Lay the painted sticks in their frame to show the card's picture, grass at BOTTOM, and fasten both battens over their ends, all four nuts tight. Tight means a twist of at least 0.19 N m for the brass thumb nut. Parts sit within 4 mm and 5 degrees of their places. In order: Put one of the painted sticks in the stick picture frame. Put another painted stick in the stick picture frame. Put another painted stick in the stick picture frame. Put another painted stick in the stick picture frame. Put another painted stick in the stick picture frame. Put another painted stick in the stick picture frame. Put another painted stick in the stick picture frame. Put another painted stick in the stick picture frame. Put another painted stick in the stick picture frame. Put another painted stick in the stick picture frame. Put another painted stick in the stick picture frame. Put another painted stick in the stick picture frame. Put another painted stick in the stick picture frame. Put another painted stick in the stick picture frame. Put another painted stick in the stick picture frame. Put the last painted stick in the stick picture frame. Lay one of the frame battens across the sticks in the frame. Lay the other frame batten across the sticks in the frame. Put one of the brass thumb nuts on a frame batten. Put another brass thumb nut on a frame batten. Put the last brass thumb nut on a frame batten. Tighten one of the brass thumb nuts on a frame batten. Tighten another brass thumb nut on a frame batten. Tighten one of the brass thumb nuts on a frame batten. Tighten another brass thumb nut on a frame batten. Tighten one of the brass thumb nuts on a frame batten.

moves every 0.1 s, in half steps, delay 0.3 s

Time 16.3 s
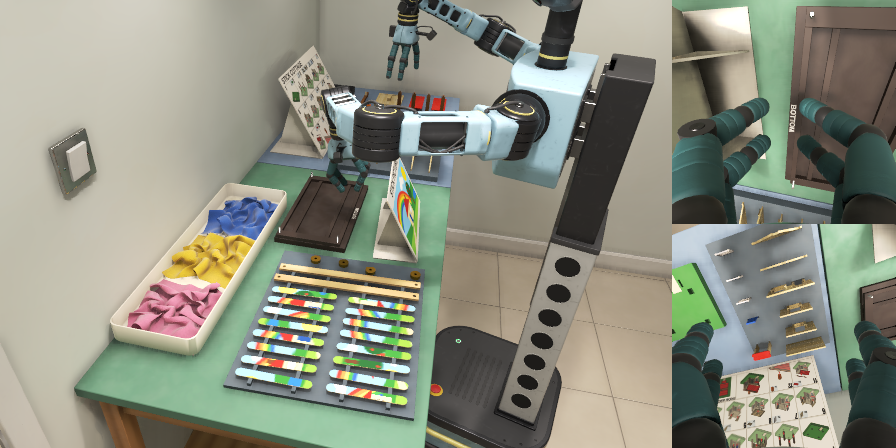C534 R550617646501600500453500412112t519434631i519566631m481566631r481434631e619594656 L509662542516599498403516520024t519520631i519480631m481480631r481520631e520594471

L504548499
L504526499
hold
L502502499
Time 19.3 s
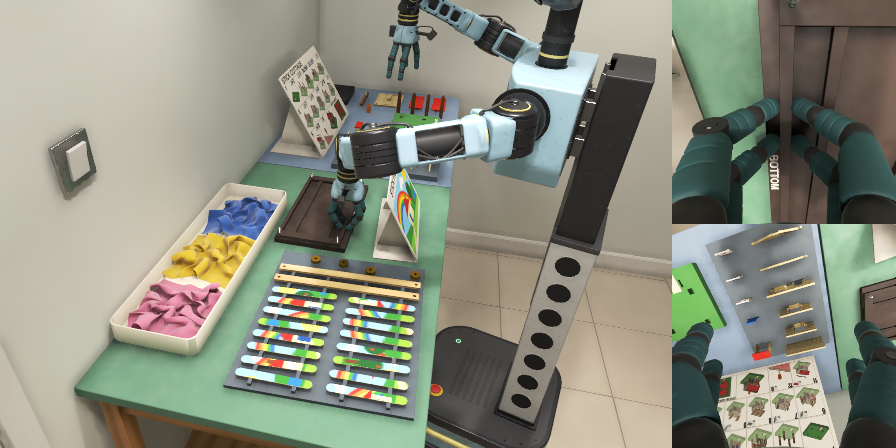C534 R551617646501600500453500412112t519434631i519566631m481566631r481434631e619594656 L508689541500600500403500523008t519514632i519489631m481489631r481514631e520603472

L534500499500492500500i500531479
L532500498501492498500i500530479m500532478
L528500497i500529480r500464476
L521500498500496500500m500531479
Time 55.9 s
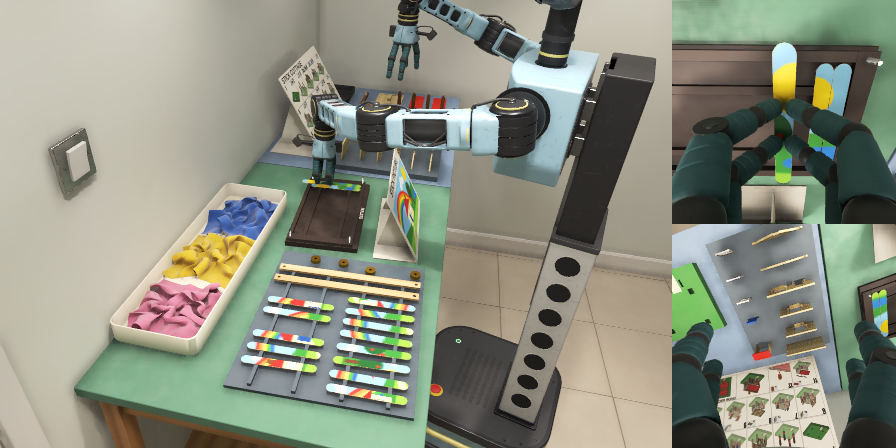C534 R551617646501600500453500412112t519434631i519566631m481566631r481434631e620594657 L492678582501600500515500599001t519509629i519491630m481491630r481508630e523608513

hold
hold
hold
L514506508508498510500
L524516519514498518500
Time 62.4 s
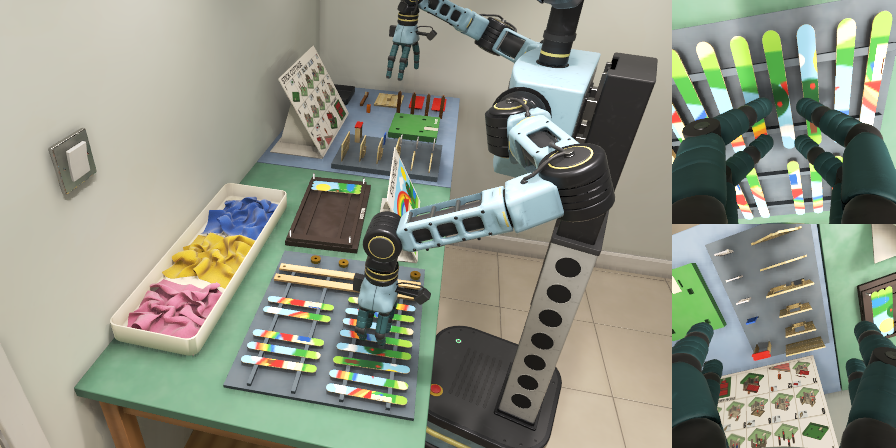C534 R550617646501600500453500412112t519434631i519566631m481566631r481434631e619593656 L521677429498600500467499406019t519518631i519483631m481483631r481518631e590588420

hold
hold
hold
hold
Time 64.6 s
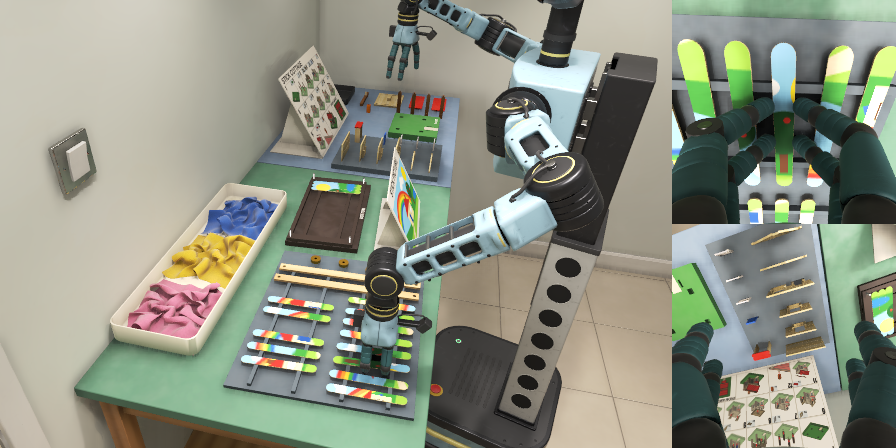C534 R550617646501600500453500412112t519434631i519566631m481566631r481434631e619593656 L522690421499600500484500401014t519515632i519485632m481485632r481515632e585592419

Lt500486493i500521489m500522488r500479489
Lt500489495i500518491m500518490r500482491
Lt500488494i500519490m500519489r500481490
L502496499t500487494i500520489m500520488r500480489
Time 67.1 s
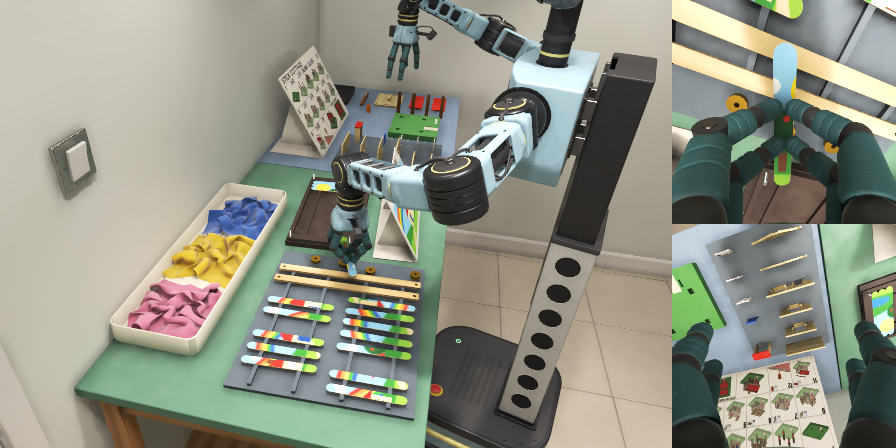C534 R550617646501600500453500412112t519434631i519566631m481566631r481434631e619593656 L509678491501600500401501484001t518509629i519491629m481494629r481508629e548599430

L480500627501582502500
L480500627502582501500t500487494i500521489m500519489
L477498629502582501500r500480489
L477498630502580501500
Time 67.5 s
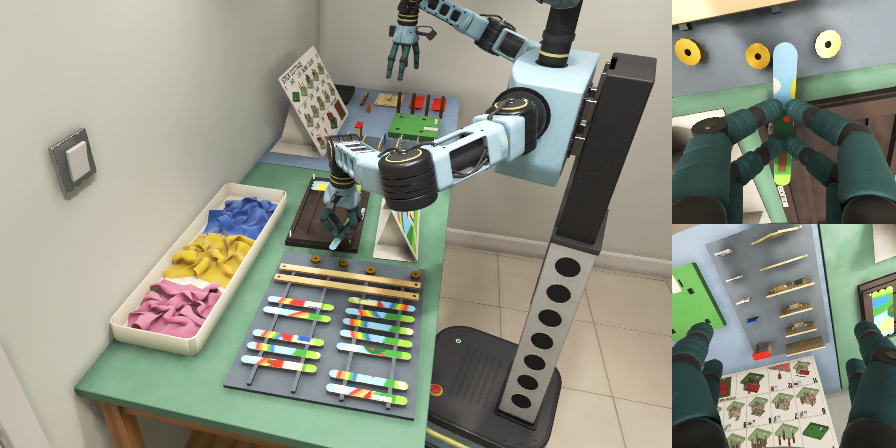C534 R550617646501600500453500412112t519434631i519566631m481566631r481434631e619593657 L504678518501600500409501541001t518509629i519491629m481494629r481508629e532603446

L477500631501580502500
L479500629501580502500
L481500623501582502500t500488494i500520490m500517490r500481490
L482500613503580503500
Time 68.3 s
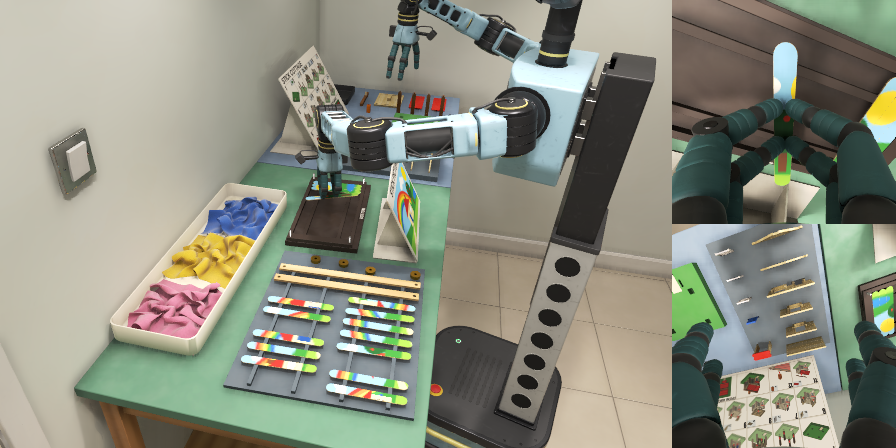C534 R551617646501600500453500412112t519434631i519566631m481566631r481434631e620593657 L495678564502600499488501599001t518509629i519491629m481494629r481508629e518608490

L493500525501512502500t500489494i500518490
Lr500482491
hold
L499500496501500502500
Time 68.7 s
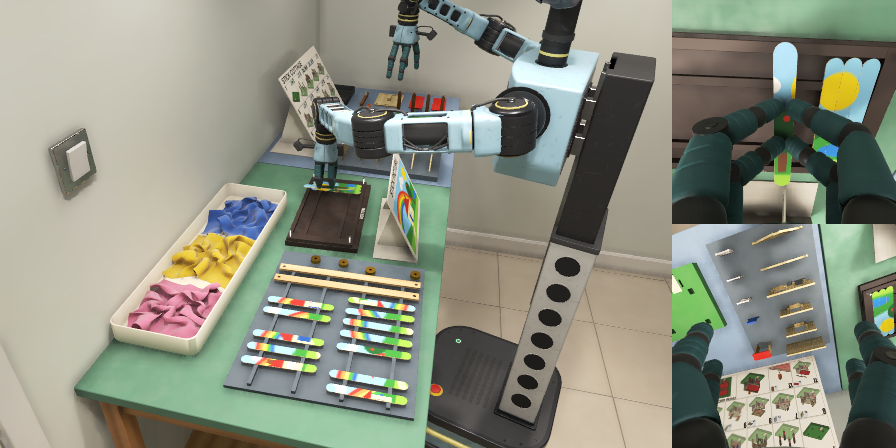C534 R551617646501600500453500412112t519434631i519566631m481566631r481434631e620593657 L493678576502600499513501599001t518509629i519491629m481494629r481508629e521609505

Lt500488494i500519490m500517490r500481490
hold
hold
hold
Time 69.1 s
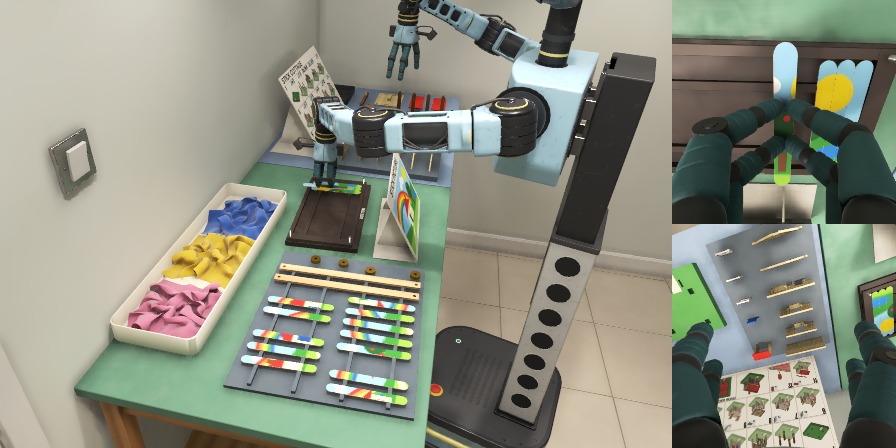C534 R551617646501600500453500412112t519434631i519566631m481566631r481434631e620593657 L493678577501600499514501599001t518509629i519491629m481494629r481508629e521609507

L501498496
L500498494
hold
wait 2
L509510513512500509500
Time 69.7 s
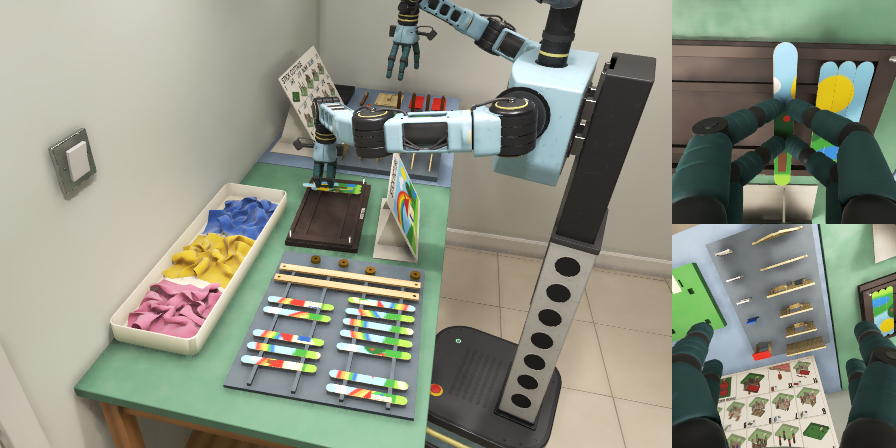C534 R551617646501600500453500412112t519434631i519566631m481566631r481434631e620593657 L493679577500600499514501599001t518509629i519491629m481494629r481508629e521609506

L518518524522498518500
L523526523525498521500
L523524515524498519500
L517520505515500512500
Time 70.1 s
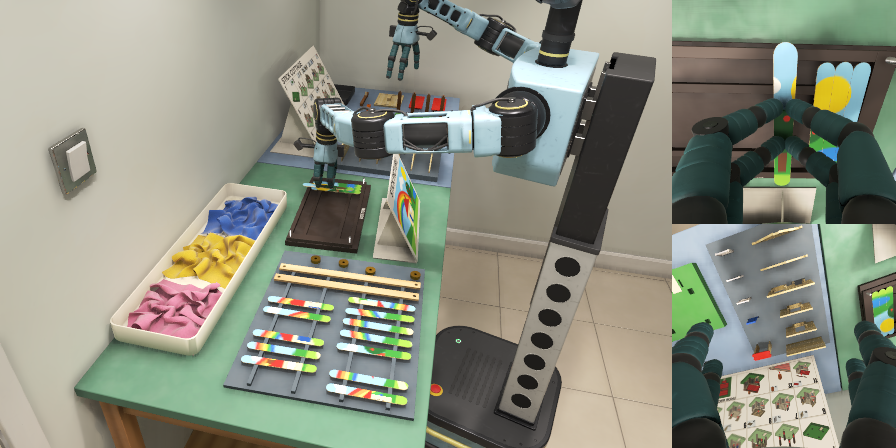C534 R551617646501600500453500412112t519434631i519566631m481566631r481434631e620593657 L493680578497600503514497599001t518509629i519491629m481494629r481508629e521609505

L513514499509500506500t500491496m500515492
L511508497t500504503i500495503m500495503r500503502
L512504495t500501501i500502500m500502500r500497499
L512502495t500495498i500510496m500510495r500489495
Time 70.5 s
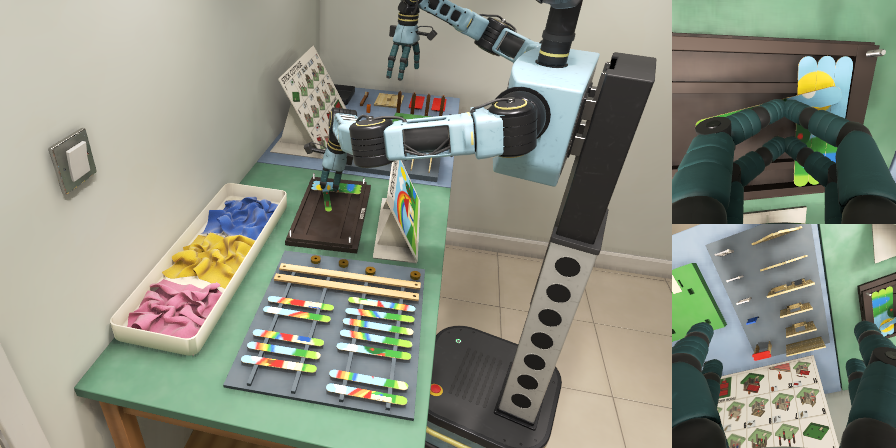C534 R551617646501600500453500412112t519434631i519566631m481566631r481434631e620593657 L496684581486598515514487598000t518506628i519495628m481495628r481506628e520611500

L509502496503500497500t500500501i500501500m500501500r500499500e499496498
L505504495508502492500t500496499i500506497m500507497r500493497
L499506496511502489500t500504502i500496502m500496502r500504502
Lt500504501i500495502m500495502r500504502
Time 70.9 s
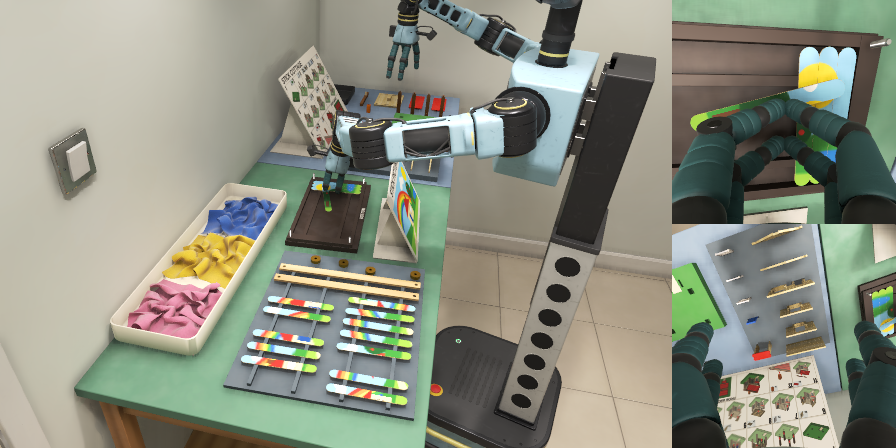C534 R551617646501600500453500412112t519434631i519566631m481566631r481434631e620593657 L498685581486598516514486598000t518507629i519495629m481495629r481506629e520612498

L497502497504500495500t500506501i500493502m500493502r500507502
Lt500505500i500492501m500493501r500506501
Lt500504500r500505500
L502498499
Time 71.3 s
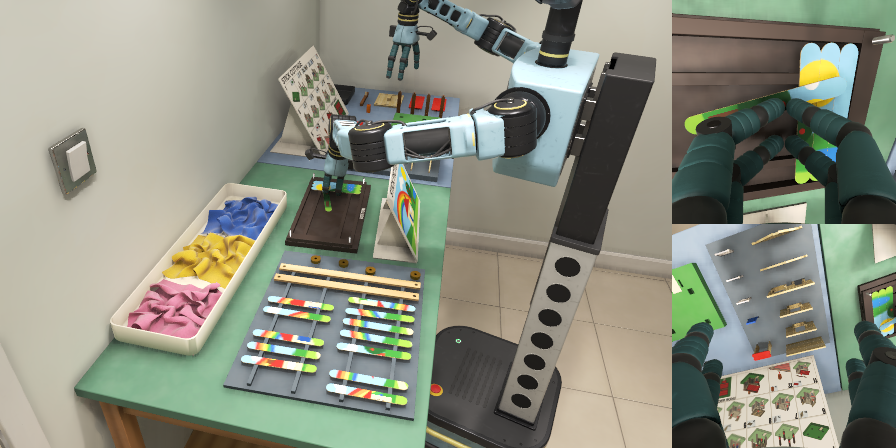C534 R551617646501600500453500412112t519434631i519566631m481566631r481434631e620593657 L498686580491597521514480597003t518510631i519492630m481491631r481509631e520612496

L502498499502500499500
L499502498505504489500
L497508497508508477500
L496508499508508479500
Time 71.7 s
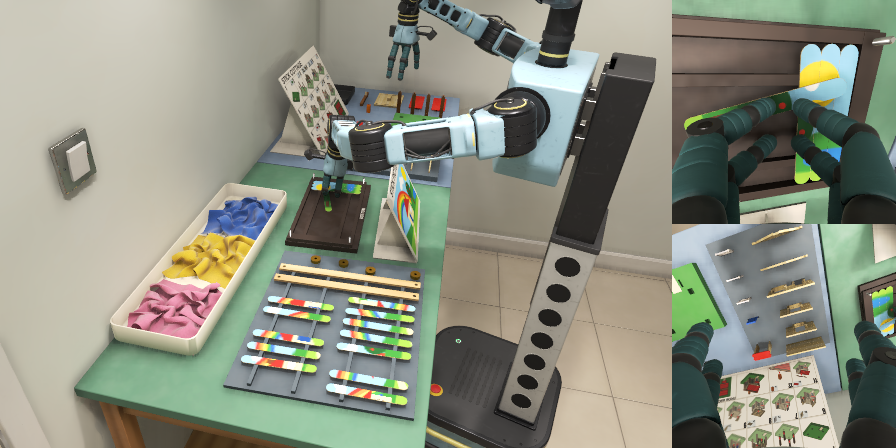C534 R551617646501600500453500412112t519434631i519566631m481566631r481434631e620593657 L498686581492597521514480597014t518515631i519485631m481486631r481515631e520612496

L499506502508504486500
L500504508
L502504509
L502506507i500497502
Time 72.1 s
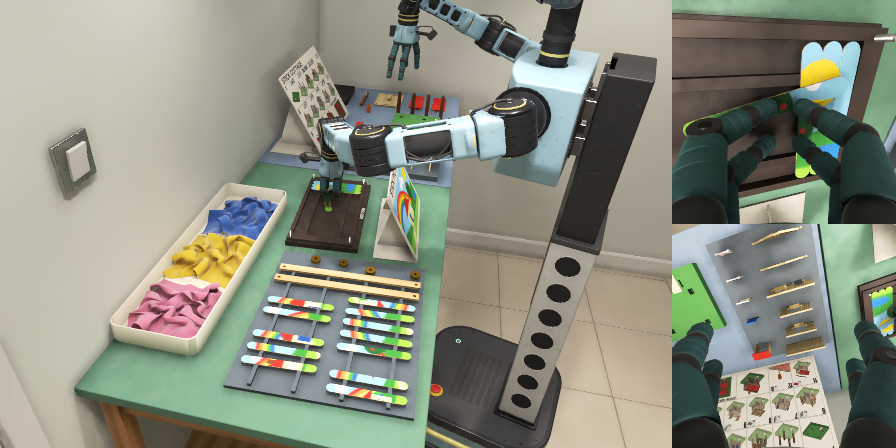C534 R551617646501600500453500412112t519434631i519566631m481566631r481434631e620593657 L498686580502597525515475596013t518515631i519487630m481485631r481515631e520614496

L503504503
L502500501i500496503
L503492497
L503482490i500495503
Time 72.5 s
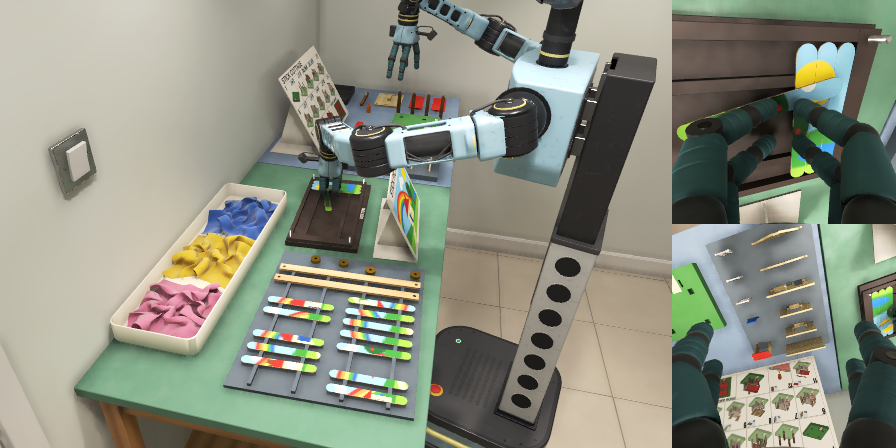C534 R551617646501600500453500412112t519434631i519566631m481566631r481434631e619594657 L498686582504596527515473595012t518515631i519487630m481485631r481515631e520614496

L505474483
L506468462i500499500
L509468436i500501499
L513474406498500499500
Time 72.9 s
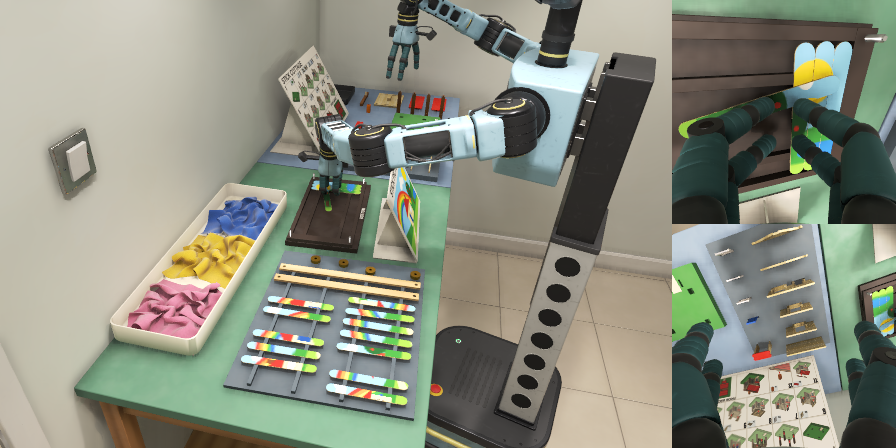C534 R550617647501600500453500412112t519434631i519566631m481566631r481434631e620594657 L498684581505596527515473595015t518515631i519484632m481485631r481515631e520614495

L515482384496500499500i500502499
L515488367494502498500i500501499
L516490359492502500500t500502500i500498499m500497500r500503500
L519494356490502499500
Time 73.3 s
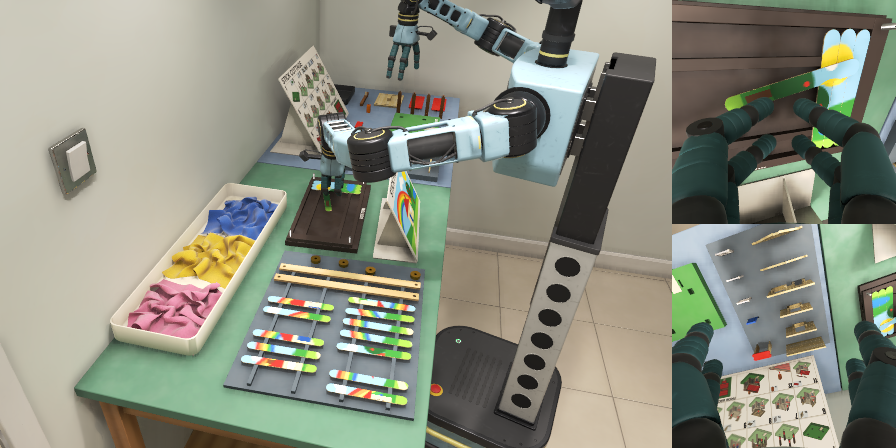C534 R551617646501600500453500412112t519434631i519566631m481566631r481434631e620593657 L499679569504596527515473595015t518515631i519484632m481485631r481515631e519611484

L521496354490500499500i500498500r500502500
L521496354490500499500
L519496354490500499500
L519496354490502499500
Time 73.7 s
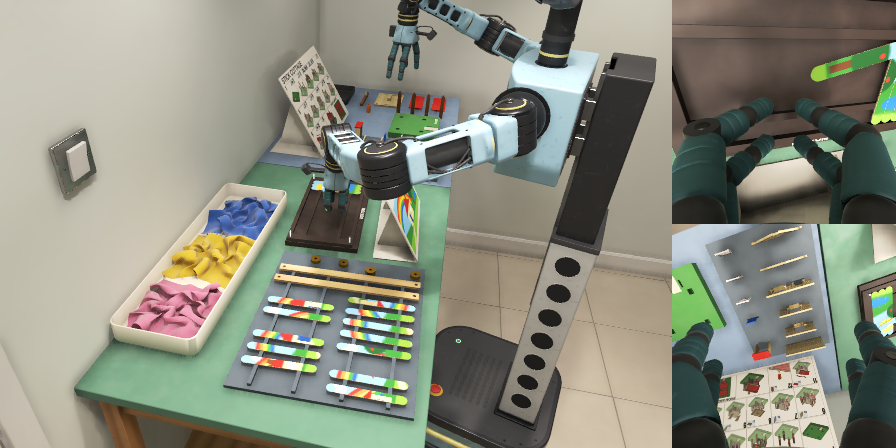C534 R551617646501600500453500412112t519434631i519566631m481566631r481434631e620594657 L502678544503597523516477596018t518517631i519483631m481483631r481517631e523608462

L521496354490502499500
L523498355490502499500
L521502354490500499500
L522504352490500499500
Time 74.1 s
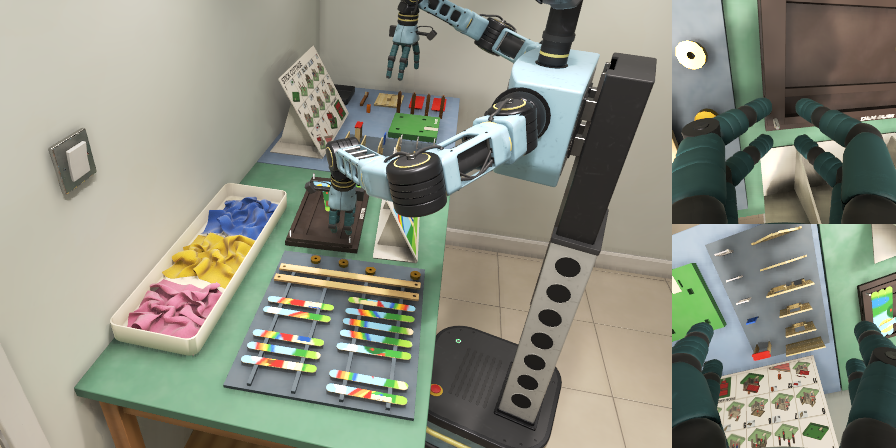C534 R551617646501600500453500412112t519434631i519566631m481566631r481434631e619594657 L506677518503598518516482597019t518517631i519483631m481482631r481517631e535603443

L520502350489500501500
L522502351489500501500e593474457
L520502352489500501500e590476467
L519502354490500499500e586482474
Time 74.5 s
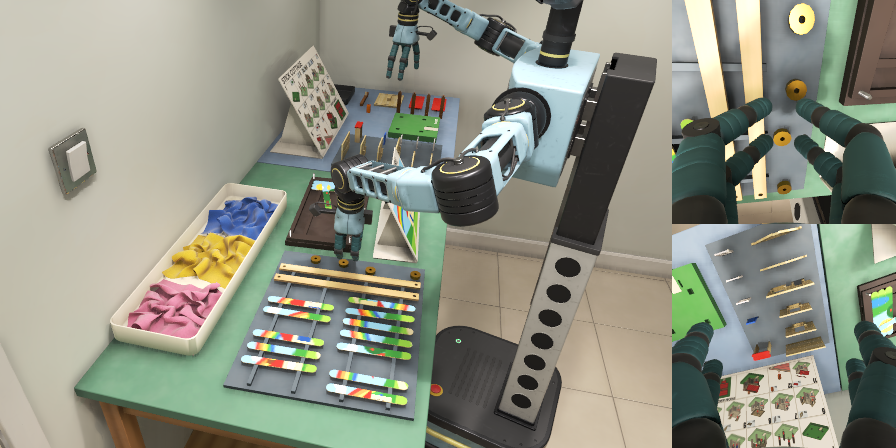C534 R551617646501600500453500412112t519434631i519566631m481566631r481434631e619594657 L509677491502599513516487598019t518517631i519483631m481482631r481517631e552598428

L519502354490500499500
L519504356489500501500
L519504362489500501500
L517502378489500501500
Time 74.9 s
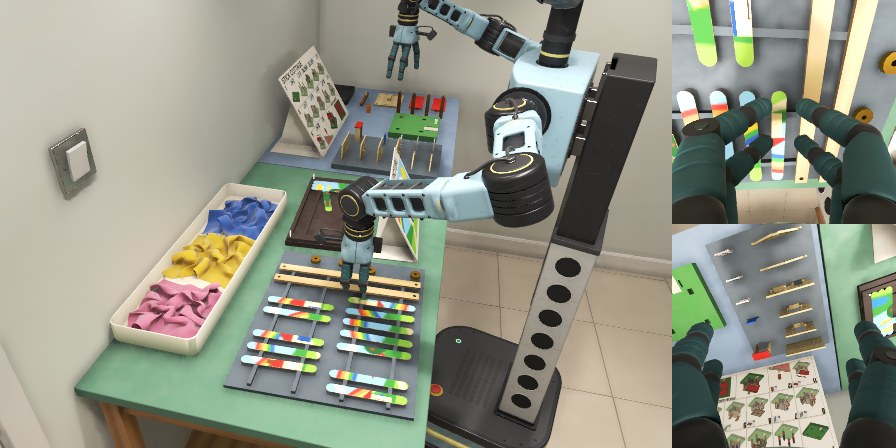C534 R551617646501600500453500412112t519434631i519566631m481566631r481434631e619593656 L513678464502600508516492598019t518517631i519483631m481482631r481517631e569593421

L513500398
L508500424494500500500e523498498
L506500448
L504498472
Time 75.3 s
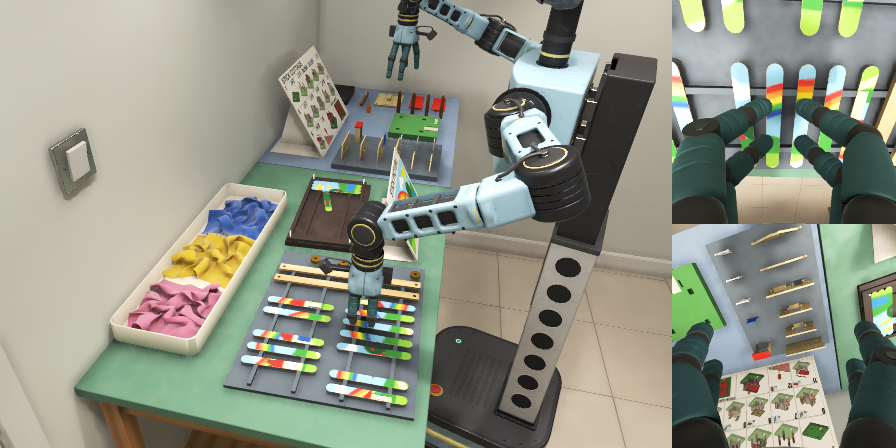C534 R551617646501600500453500412112t519434631i519566631m481566631r481434631e619594656 L516678440501600502516498599019t518517631i519483631m481482631r481517631e581589420

hold
hold
hold
hold
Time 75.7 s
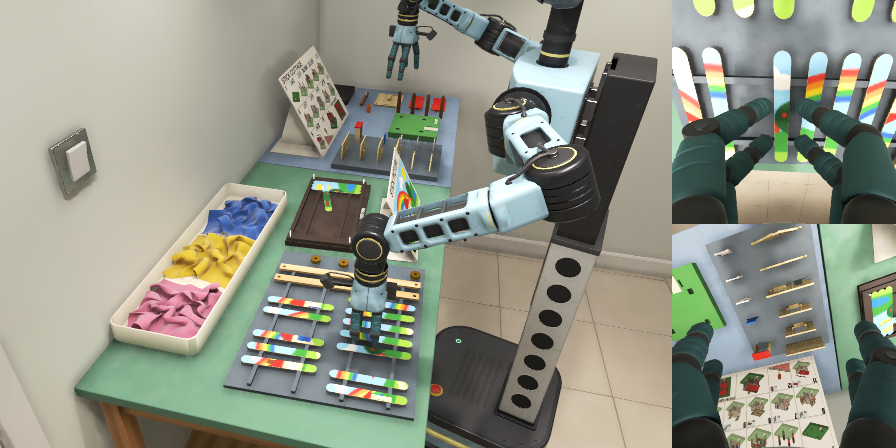C534 R550617646501600500453500412112t519434631i519566631m481566631r481434631e619593656 L516678432501600501516499599019t518517631i519483631m481482631r481517631e584589420

hold
hold
L503498503
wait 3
L503500513
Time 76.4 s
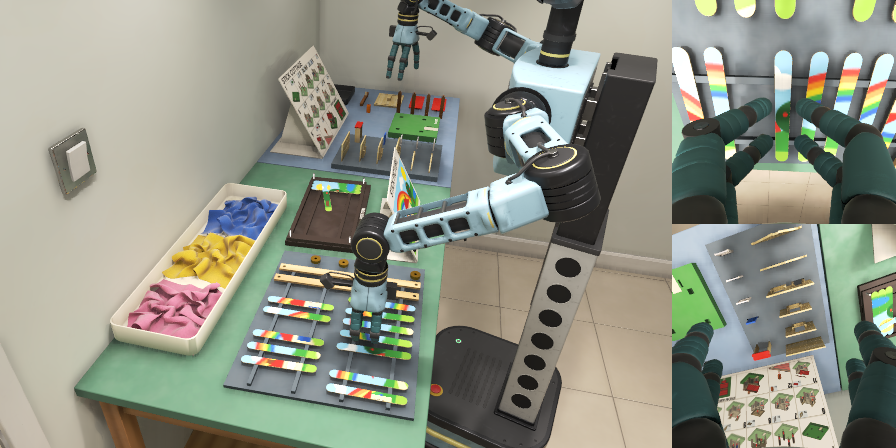C534 R550617646501600500453500412112t519434631i519566631m481566631r481434631e619593656 L516678432501600500516500599019t518517631i519483631m481482631r481517631e584589420

L500500529
L496500551500502500500
L493498573500506500500
L489494603500512500500
L486492627499520502500
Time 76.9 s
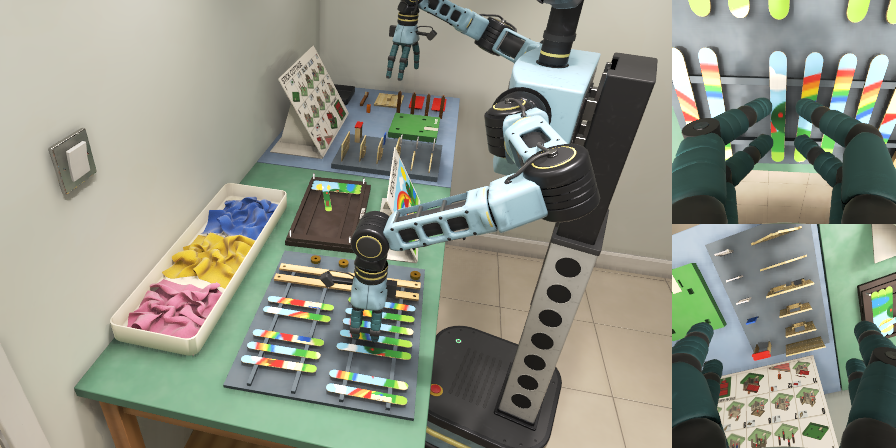C534 R550617646501600500453500412112t519434631i519566631m481566631r481434631e619593656 L516678434501600500516500599019t518517631i519483631m481482631r481517631e583588420

L482492642500530500500e427524509
L480492648500536500500e409534521
L479492652502540501500
L481494654502542501500
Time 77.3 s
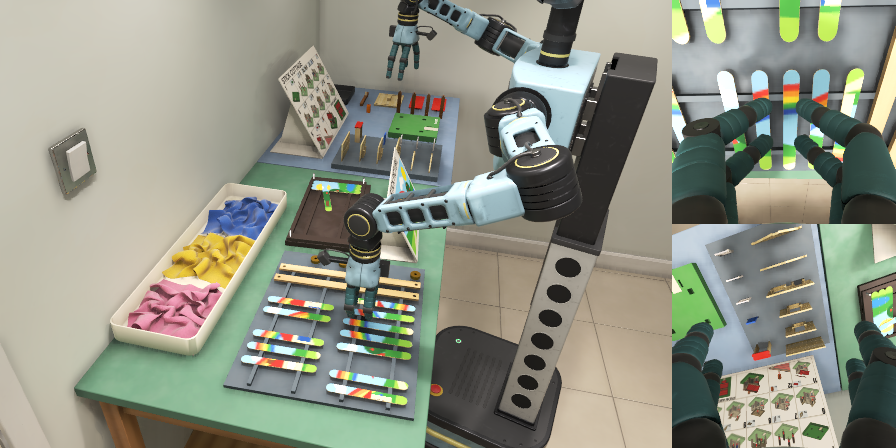C534 R550617646501600500453500412112t519434631i519566631m481566631r481434631e619593656 L514678451501600499523500597019t518517631i519483631m481482631r481517631e576589420

L481496654502542501500
L481498652502542501500
L482500650502542501500
L482500650502542501500
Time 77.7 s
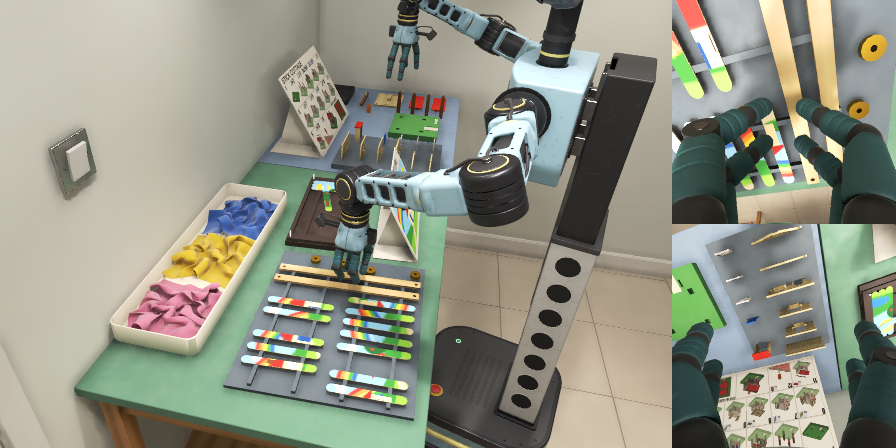C534 R550617646501600500453500412112t519434631i519566631m481566631r481434631e619593656 L510677478501600499546500589019t518517631i519483631m481482631r481517631e558595425

L482498650501542502500e405530607
L482496650501542502500e415524616
L482498650501542502500e423516628
L482502650502542501500e436516634
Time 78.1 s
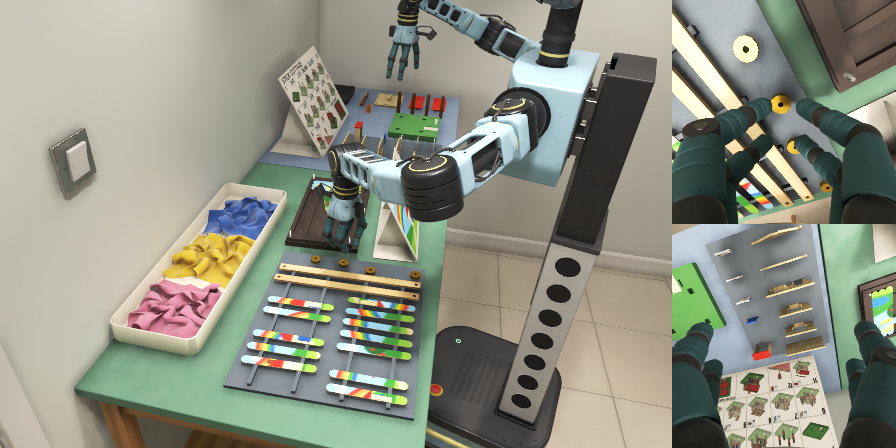C534 R550617646501600500453500412112t519434631i519566631m481566631r481434631e619593656 L506677506501600499568500574019t518517631i519483631m481482631r481517631e538603439

L479502652502542501500e451518642
L477502651502542501500
L475502651501542502500
L475502645503540503500
